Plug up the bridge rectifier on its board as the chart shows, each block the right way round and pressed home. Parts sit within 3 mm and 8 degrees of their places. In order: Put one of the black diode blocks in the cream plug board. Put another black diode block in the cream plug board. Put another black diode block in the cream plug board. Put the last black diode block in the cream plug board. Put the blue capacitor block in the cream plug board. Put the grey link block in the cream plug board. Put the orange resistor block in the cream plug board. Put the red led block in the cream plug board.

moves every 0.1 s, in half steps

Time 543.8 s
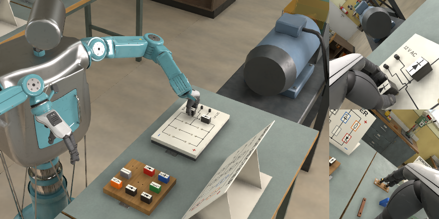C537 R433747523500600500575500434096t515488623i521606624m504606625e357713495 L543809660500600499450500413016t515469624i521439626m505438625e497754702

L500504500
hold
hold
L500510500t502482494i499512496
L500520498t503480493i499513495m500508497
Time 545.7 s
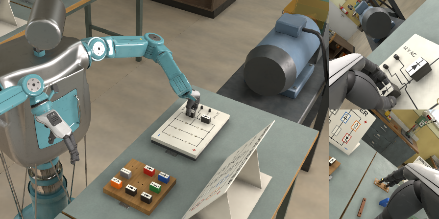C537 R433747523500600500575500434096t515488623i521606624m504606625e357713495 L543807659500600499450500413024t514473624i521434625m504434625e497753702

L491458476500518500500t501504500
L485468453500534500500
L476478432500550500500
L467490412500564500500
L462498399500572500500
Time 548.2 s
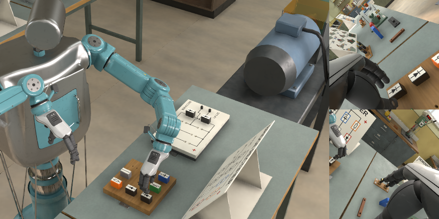C537 R433747523500600499575500434096t515488623i521606624m504606625e357713495 L499801539499600501547500588033t515477624i521429625m504428625e502764628

L494512485500512498500
L499504496
hold
hold
L500516498
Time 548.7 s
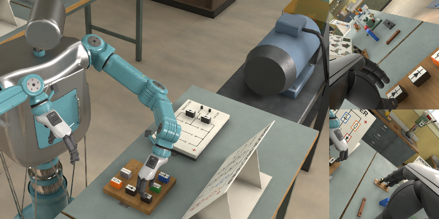C537 R433747523500600500575500434096t515488623i521606624m504606625e357713495 L499802537500600501552499586033t515477624i521429625m504428625e501764625

L499532496t500499501i500502500m500502500
L499544496t500497500
L498548498t500499500m500502500
L498536500t500498500i500501500
L500518502t500492499i500505499m500503499
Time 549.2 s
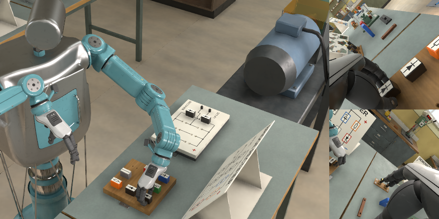C537 R433747523500600500575500434096t515488623i521606624m504606625e357713495 L498813536500600501552499586029t515475624i521431625m504431625e498768625

Lt500499500i500501500m500501500
L500502500t500494499i500505499m500503499
Lt500501500i500500501m500501500
Lt500498500i500503500m500504500
Lt500498501i500503501m500504501
Li500505500m500504501
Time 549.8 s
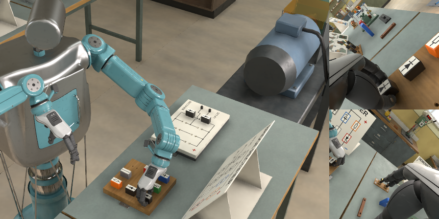C537 R433747523500600500575500434096t515488623i521606624m504606625e357713495 L498813537500600501552499586020t515470624i521435625m504435625e498768625

Lt500502500i499500500m500502500
Lt500495498i499504498
Lt501488496i499508497m500503498
L502496500t501483495i500511497m500505498
L502488500i500510497m500505498
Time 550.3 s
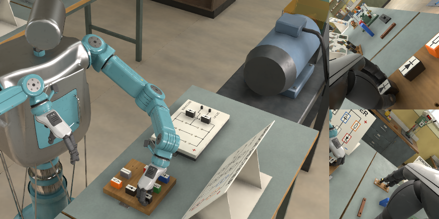C537 R433747523500600500575500434096t515488623i521606624m504606625e357713495 L498813537500600501552499586016t515468624i521437625m504437625e498768625

L500474500i500511497
L500460502m500506498
L503450507
L505448509e515474508
L503468507e511482506
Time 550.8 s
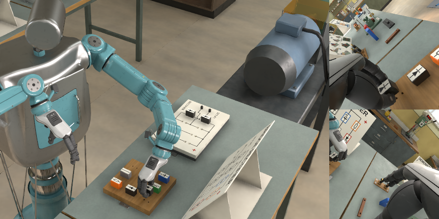C537 R433747523500600500575500434096t515488623i521606624m504606625e357713495 L499803538500600501552499586016t515468624i521438625m504437625e501764626

Le504494503
hold
hold
L503484509500492500500
L509468520500482500500
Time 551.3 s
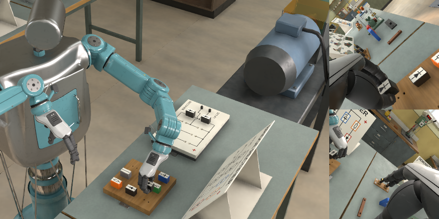C537 R433747523500600500575500434096t515488623i521606624m504606625e357713495 L500799539500600501548499588016t515468624i521438625m504437625e502763627

L522468540500466500500
L532478557500450502500
L538490570500436502500
L543496579500428500500
L542498583500426500500
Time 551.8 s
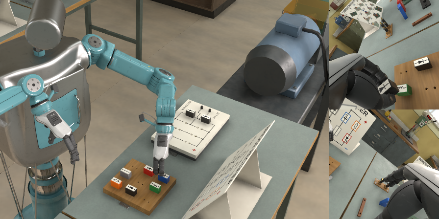C537 R433747523500600500575500434096t515488623i521606624m504606625e357713495 L509795557500600500495500600016t515468624i521438625m504437625e508764648

L542500583500424500500
L542502583500424502500
L544502583500424502500
L542502583502424500500
L542500583502424500500
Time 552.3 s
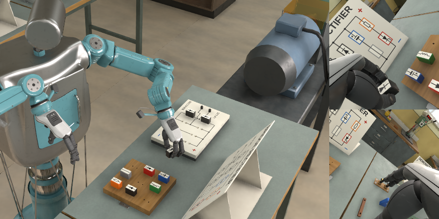C537 R433747523500600500575500434096t515488623i521606624m504606625e357713495 L521795579500600500431500573016t515468624i521438625m504437625e508764668

L544500583502424500500e496490538
L544500583502424500500
L544500583500424500500
L544500583500424500500
L544502583502424500500
